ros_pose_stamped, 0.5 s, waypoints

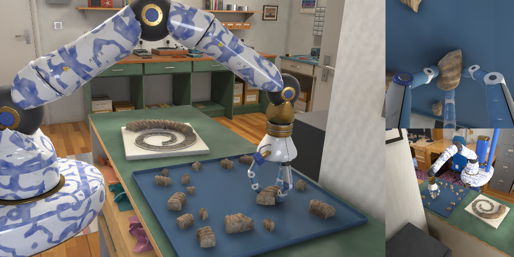R 598 -133 28, 0 0 -100, 5 100 0, 38, tips 0 -29 146, 24 15 146, -21 12 145. Base. Camera 104 -746 441, 39 87 -32, 91 -40 2
pose: {position: {x: 0.5977, y: -0.1331, z: 0.0281}, orientation: {x: 0.026, y: 1.000, z: 0.002, w: 0.002}}
gripper: {position: 0.0380}
thumb: {thumb_x: 0.0000, thumb_y: -0.0287, thumb_z: 0.1465}
index: {index_x: 0.0242, index_y: 0.0146, index_z: 0.1462}
middle: {middle_x: -0.0207, middle_y: 0.0122, middle_z: 0.1454}
base: {forward: 0.0000, left: 0.0000, turn_left: 0.000}

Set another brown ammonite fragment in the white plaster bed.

pose: {position: {x: 0.5976, y: -0.1155, z: 0.0764}, orientation: {x: 0.094, y: 0.996, z: 0.001, w: 0.001}}
gripper: {position: 0.0234}
thumb: {thumb_x: 0.0000, thumb_y: -0.0185, thumb_z: 0.1432}
index: {index_x: 0.0153, index_y: 0.0026, index_z: 0.1412}
middle: {middle_x: -0.0167, middle_y: 0.0092, middle_z: 0.1434}
base: {forward: 0.0000, left: -0.0002, turn_left: 0.000}
